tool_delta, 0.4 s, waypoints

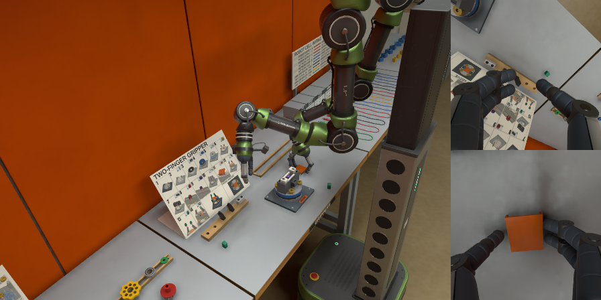R 263 1066 1372, -1 100 1, -76 -1 64, 53, tips 0 -38 145, 12 31 147, -12 33 147. L -2 802 1012, 0 100 0, -16 0 -99, 27, tips 0 23 146, 12 -21 147, -12 -22 146. Base. Camera 1883, -6 56 83, 99 10 0

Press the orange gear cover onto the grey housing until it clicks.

R499500502499500500493t500500501i500492500m500492500 L500500500500500500501t500500500i500501500m500500500 B500500500
